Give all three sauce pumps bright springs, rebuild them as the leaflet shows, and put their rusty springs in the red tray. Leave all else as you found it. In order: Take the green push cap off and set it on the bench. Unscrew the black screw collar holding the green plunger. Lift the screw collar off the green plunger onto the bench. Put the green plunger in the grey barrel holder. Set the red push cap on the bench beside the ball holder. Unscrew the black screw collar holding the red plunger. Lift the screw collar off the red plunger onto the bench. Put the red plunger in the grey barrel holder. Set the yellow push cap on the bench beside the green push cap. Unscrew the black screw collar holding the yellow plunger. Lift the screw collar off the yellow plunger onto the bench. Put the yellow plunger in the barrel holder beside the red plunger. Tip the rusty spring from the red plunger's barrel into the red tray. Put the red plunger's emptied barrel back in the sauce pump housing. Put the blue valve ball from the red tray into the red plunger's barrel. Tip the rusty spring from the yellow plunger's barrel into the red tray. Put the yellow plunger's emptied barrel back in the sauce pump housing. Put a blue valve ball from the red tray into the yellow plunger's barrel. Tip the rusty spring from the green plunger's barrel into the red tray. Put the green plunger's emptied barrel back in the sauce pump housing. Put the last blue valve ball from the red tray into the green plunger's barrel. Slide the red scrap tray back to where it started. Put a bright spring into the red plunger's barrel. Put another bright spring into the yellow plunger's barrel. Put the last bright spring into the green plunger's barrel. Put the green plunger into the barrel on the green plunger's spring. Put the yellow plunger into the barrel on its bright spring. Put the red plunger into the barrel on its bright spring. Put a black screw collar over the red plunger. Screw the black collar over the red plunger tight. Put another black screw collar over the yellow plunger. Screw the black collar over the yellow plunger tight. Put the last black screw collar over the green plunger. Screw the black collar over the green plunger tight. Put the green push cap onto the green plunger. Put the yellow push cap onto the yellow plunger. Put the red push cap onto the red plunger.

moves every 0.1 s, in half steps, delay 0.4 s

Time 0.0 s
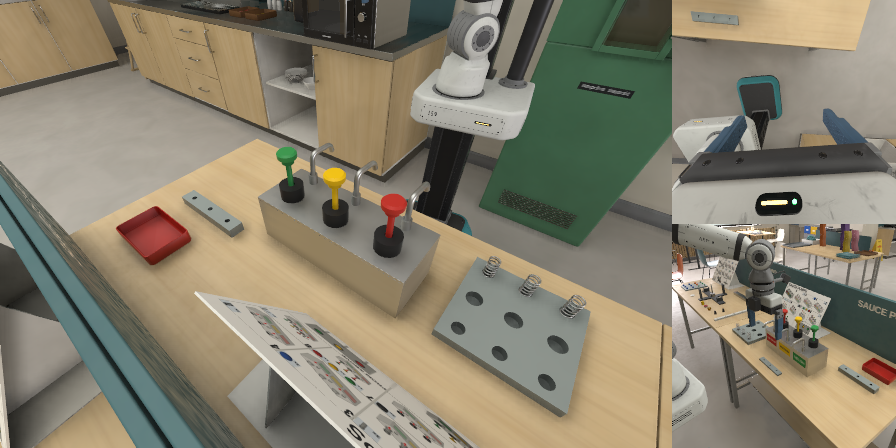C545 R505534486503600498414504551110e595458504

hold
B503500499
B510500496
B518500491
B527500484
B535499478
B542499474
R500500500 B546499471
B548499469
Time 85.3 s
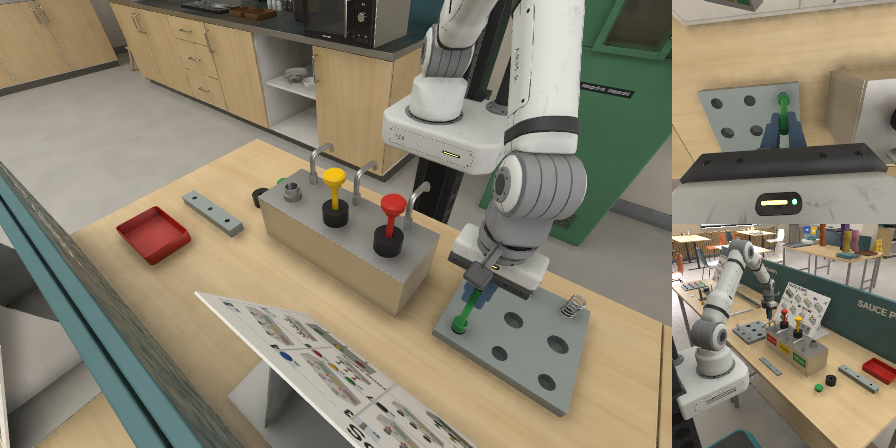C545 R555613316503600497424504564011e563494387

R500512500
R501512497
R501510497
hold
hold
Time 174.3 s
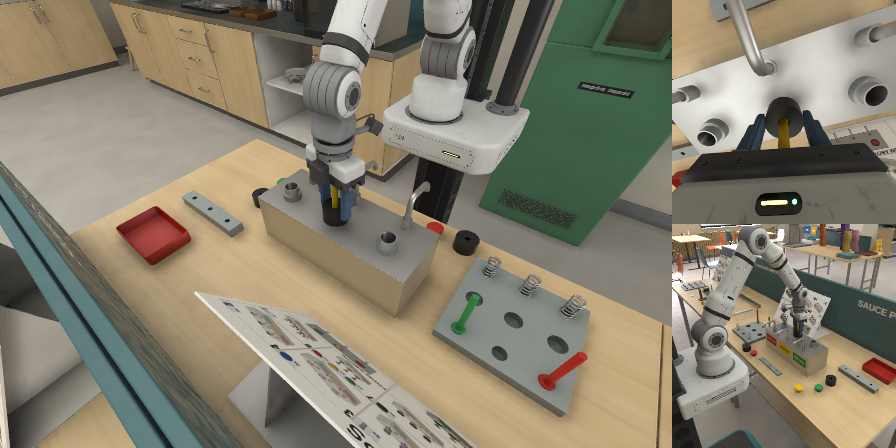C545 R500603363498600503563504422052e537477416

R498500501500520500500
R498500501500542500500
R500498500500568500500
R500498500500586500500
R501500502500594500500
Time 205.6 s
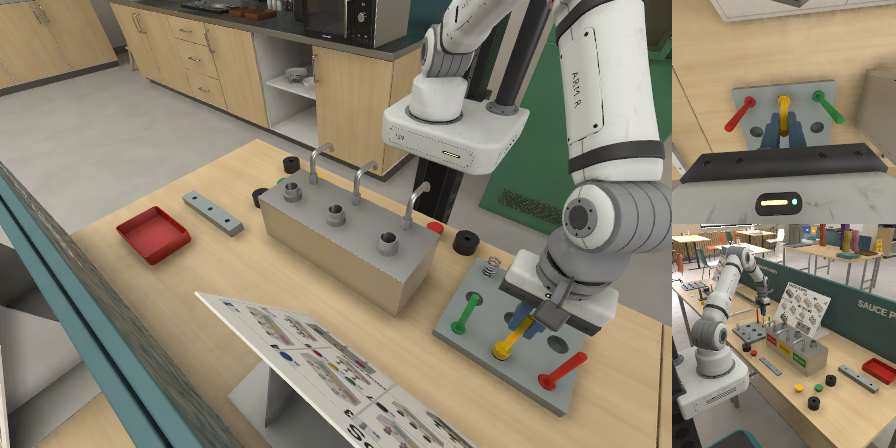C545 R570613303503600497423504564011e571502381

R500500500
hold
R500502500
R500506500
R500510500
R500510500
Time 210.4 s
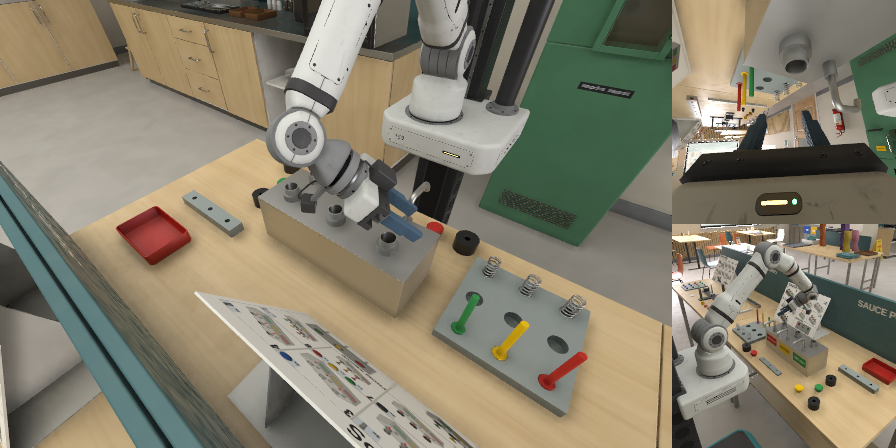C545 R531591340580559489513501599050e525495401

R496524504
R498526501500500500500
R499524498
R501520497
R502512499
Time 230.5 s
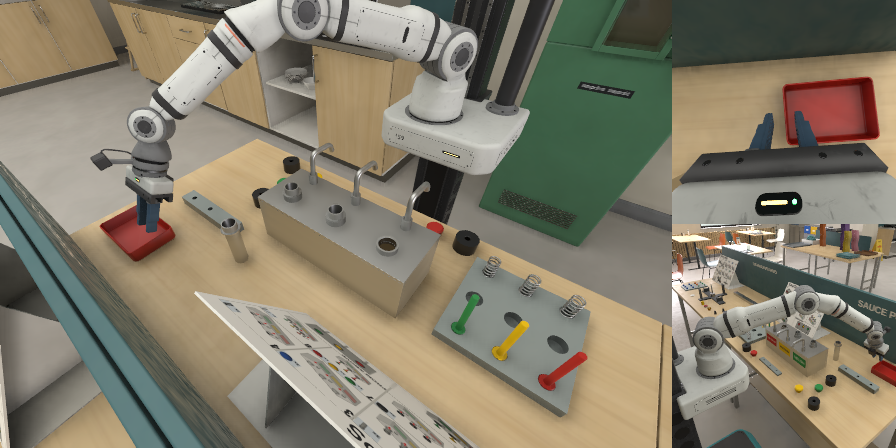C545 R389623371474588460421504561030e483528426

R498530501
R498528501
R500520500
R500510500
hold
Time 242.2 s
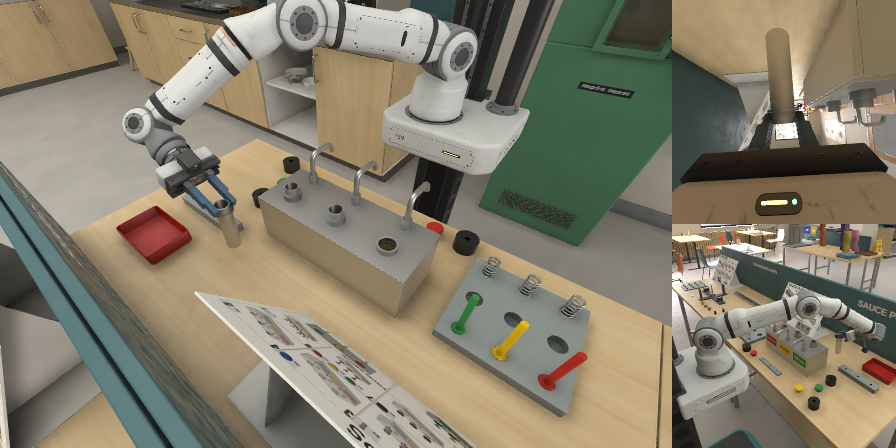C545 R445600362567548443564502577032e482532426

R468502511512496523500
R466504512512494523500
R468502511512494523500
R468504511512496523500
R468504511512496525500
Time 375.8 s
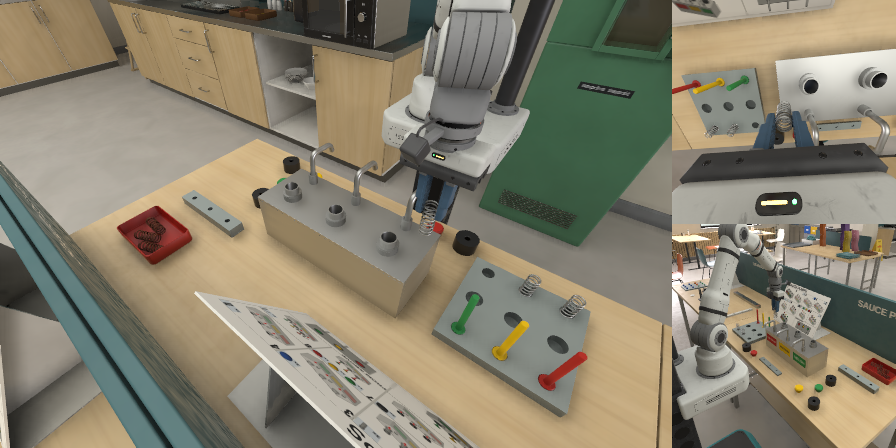C545 R533584341504600497424505564023e555472414

R496516500
R500518500
R501518502
hold
R500504500
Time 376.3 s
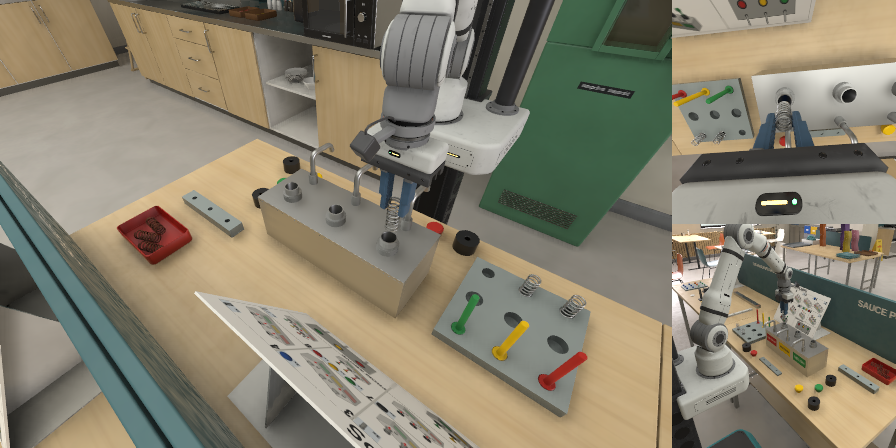C545 R524586343503600497424504564023e552473414

hold
hold
R500504500
R498510501
R498514501
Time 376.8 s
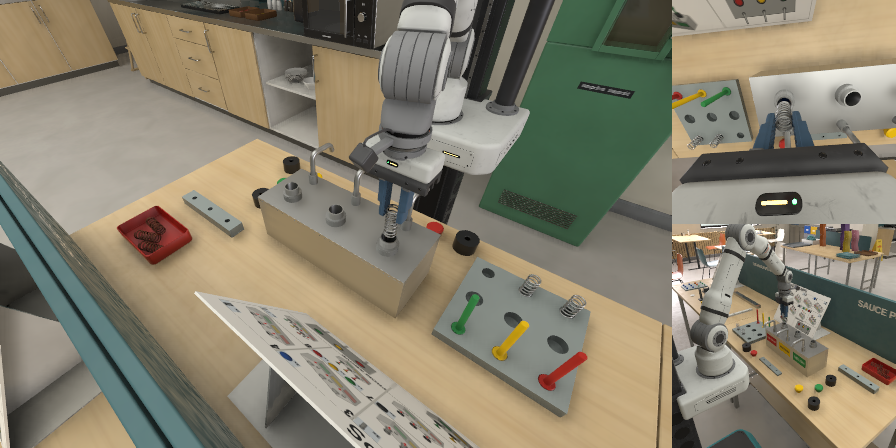C545 R523590343503600497424504564023e551474412

R500514500
R500518500
R500524500
R498528501
R498528501
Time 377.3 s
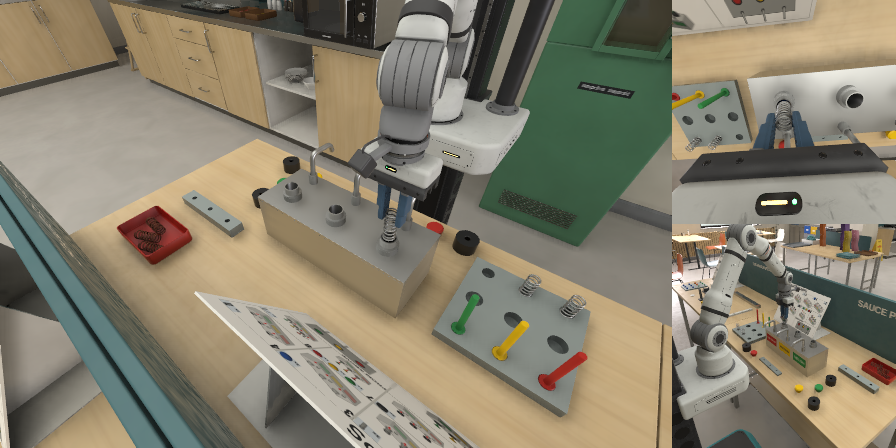C545 R523592343503600498424504564023e550475411

R501526502
R503522501
R502514499
R500504500
hold
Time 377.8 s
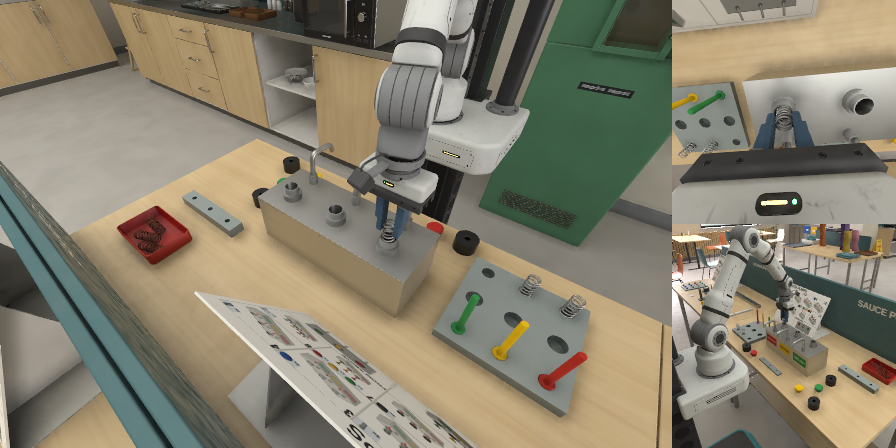C545 R523600343503600497424504564023e549478407

hold
R501500502500500500519
hold
hold
hold
hold
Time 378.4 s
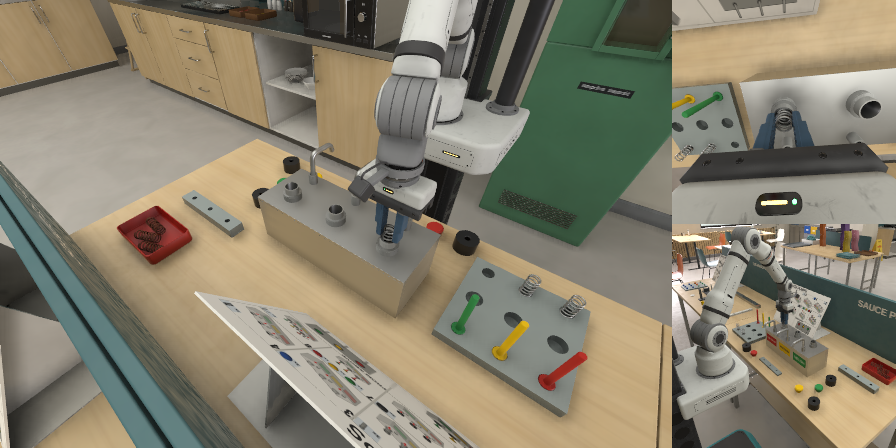C545 R523601343503600497424504564023e548479406

hold
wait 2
R507486496
R517474489
R545478478
R571494467
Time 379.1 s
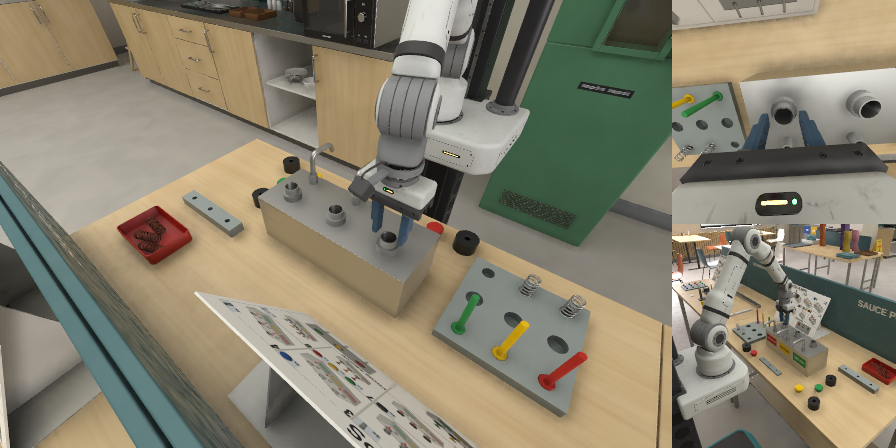C545 R523602343503600497424504564042e549479406

R591506464
R599514471
R604518484
R606520497
R607524501
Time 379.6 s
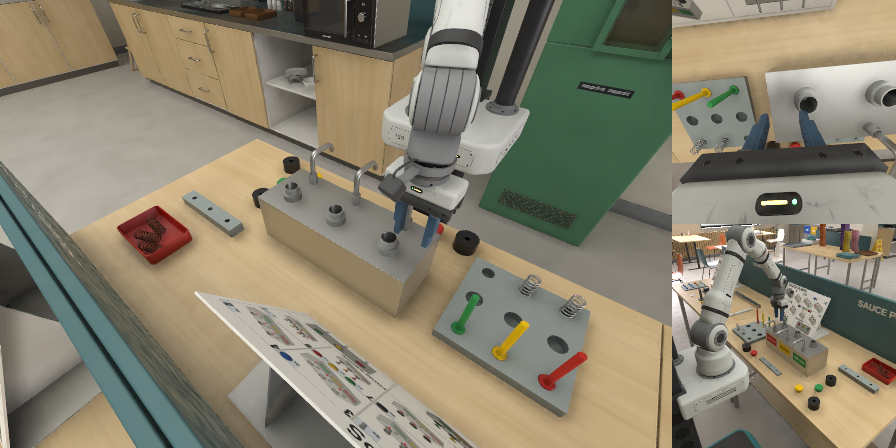C545 R535598338503600497424504564042e553478406

R607526501
R606526501
R605526500
R600528500
R593530499
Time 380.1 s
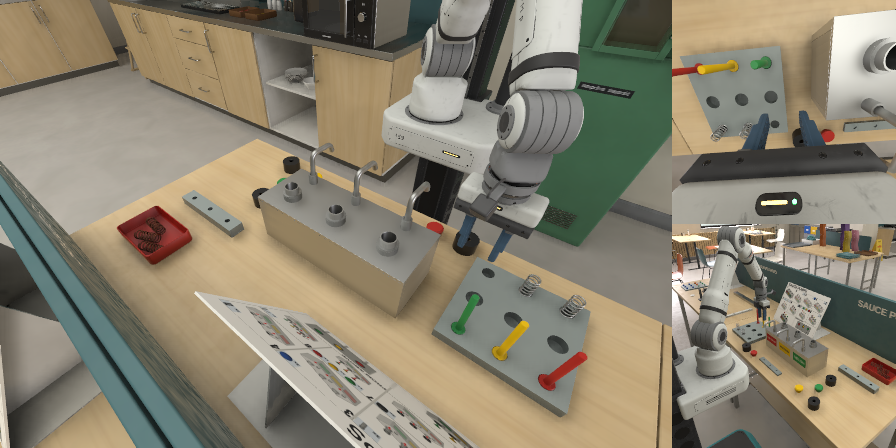C545 R566605335503600497424504564042e569480401

R572536500
R547540501
R525544501
R515548499
R509550500
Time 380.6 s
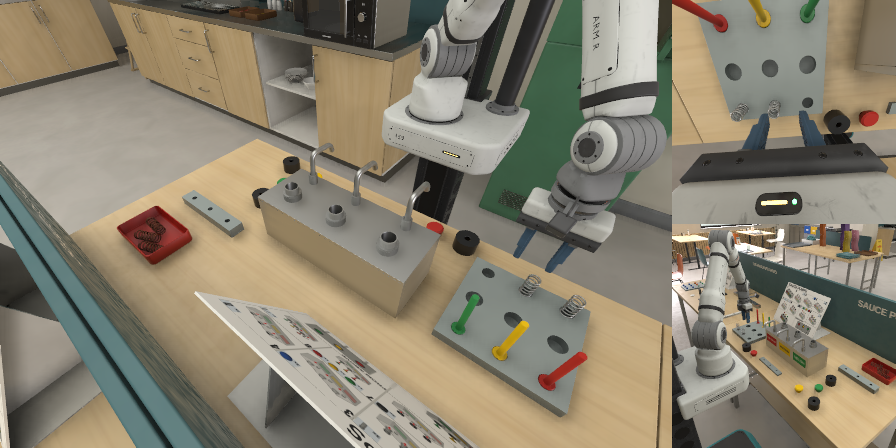C545 R592613335503600498424504564042e582485396

R504548500
R501538502
R501526502
R499514503
hold
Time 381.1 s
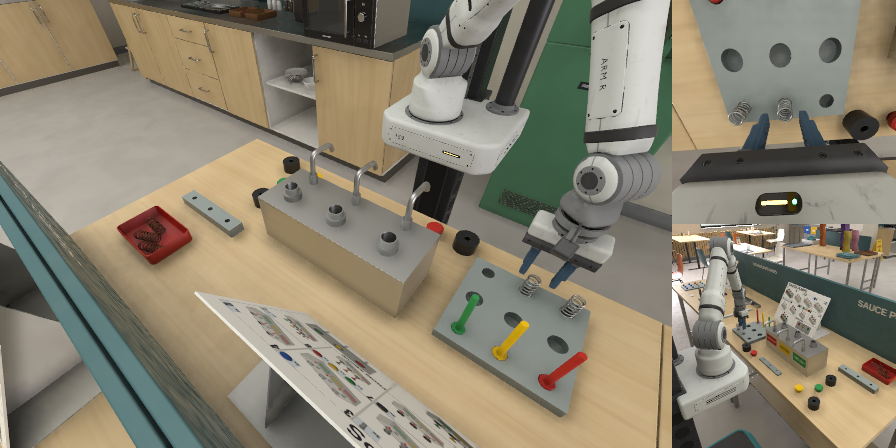C545 R596625335503600498424504565042e585491391

hold
hold
R497498499500500500492
R496496497500500500488
R496496497
hold
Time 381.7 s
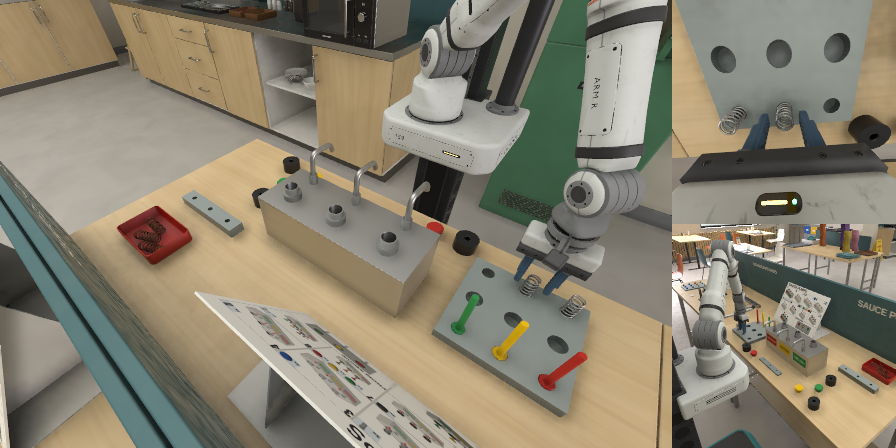C545 R596630335503600497424504564042e586494388

hold
R500500500500500500487
hold
hold
hold
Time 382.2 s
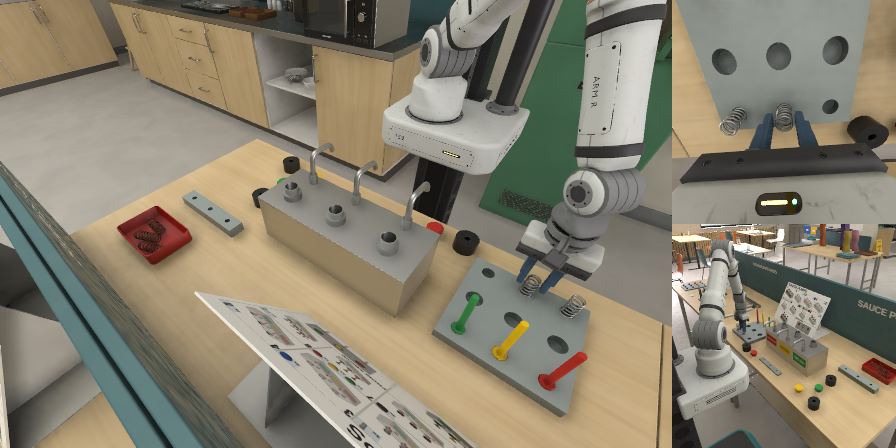C545 R595629335503600497424504564030e586494388

R500500500500500500492
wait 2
R500488500
R498474501
R498466501
R500462500
R497448499
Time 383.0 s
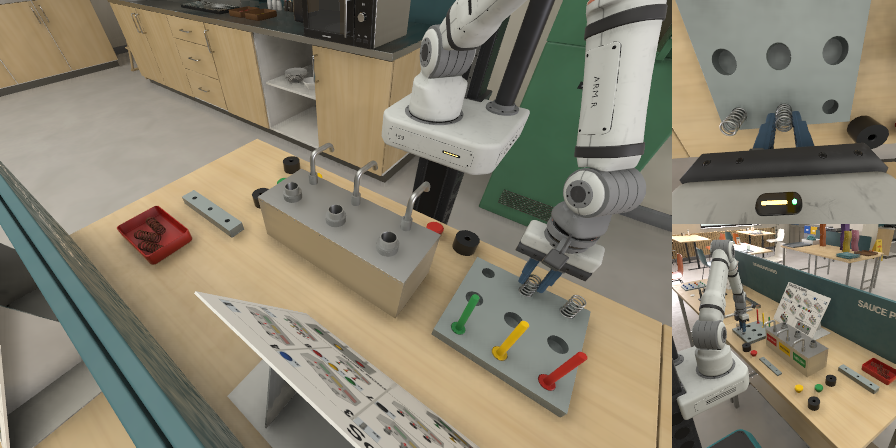C545 R595629335503600498424504565023e586494388

R491436500
R472430498
R453432494
R429440488
R412448485
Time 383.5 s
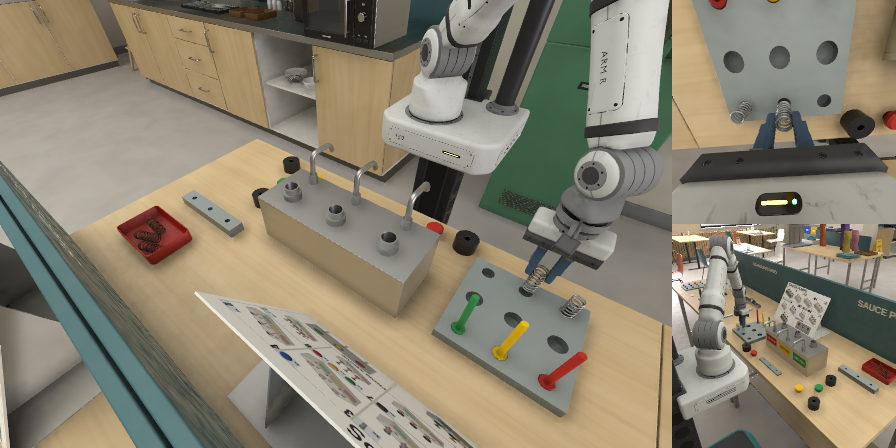C545 R595617335503600497424504564023e584486395

R405452484
R405450484
R406452486
R405454489
R405458498
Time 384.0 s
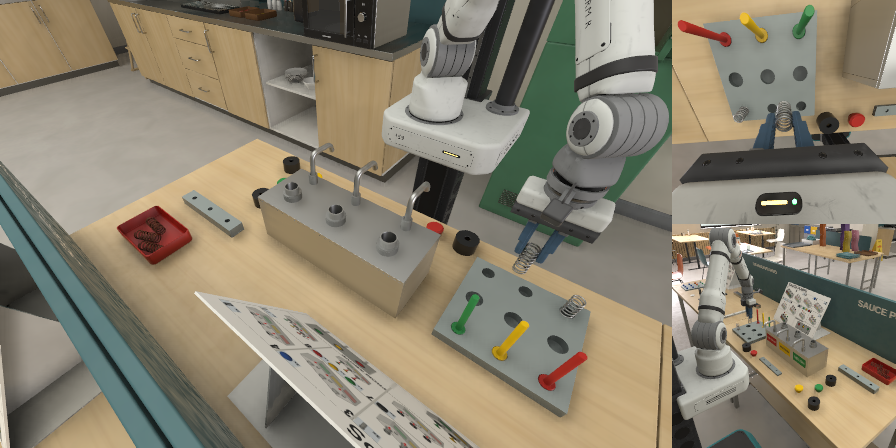C545 R580602333504600497424505564023e575480401

R406464509
R405472520
R406480531
R409488547
R412494557
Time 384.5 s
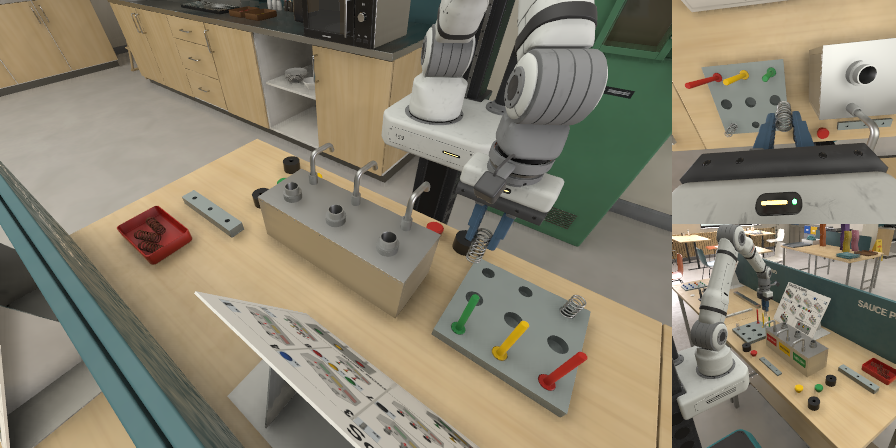C545 R552589330504600498424504564023e562476406

R415496562
R413498563
R414498565
R417500566
R423498560
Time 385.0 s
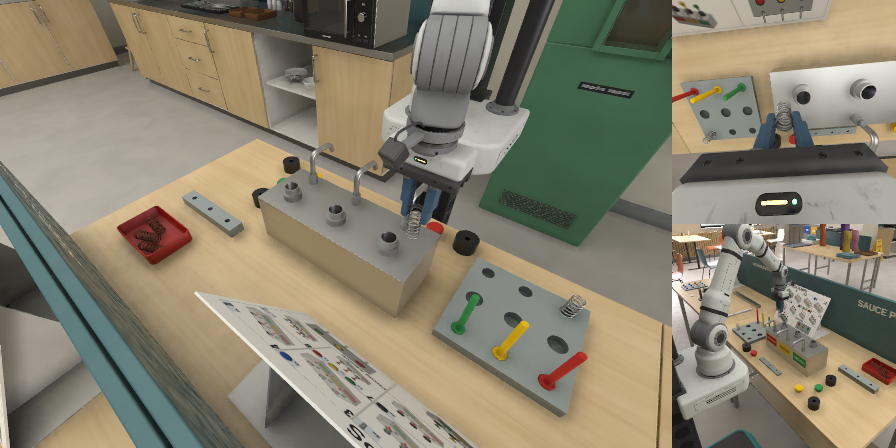C545 R529585340504600497424505564023e554473412

R434498552
R456504537
R473510522
R487514511
R494518505
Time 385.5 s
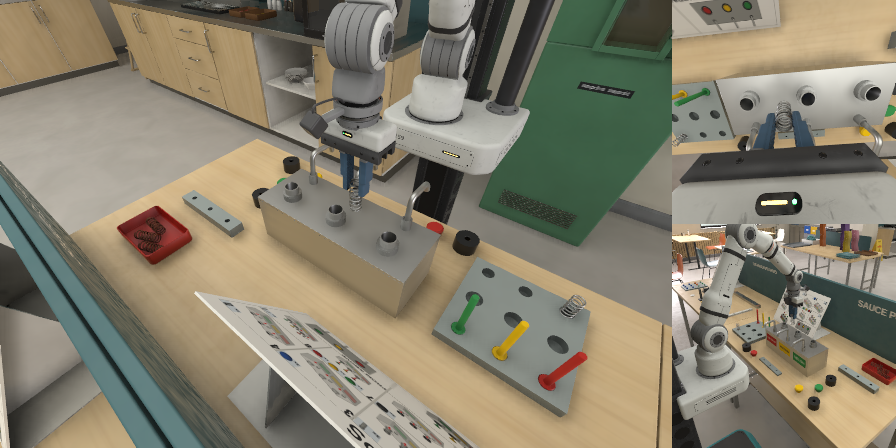C545 R505585358504600497424505564023e544470422

R499520503
R502518499
R502510499
hold
hold
